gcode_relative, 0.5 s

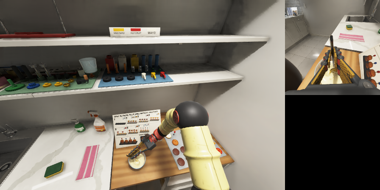R 378 246 129, -40 82 -42, 90 44 0, 9. Base. Camera 67 188 866, 82 -3 -57, -4 -100 0

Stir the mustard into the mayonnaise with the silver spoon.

G91 G1 X-34.0 Y12.5 Z0.0 A0.0 B0.0 C0.0 S0.2
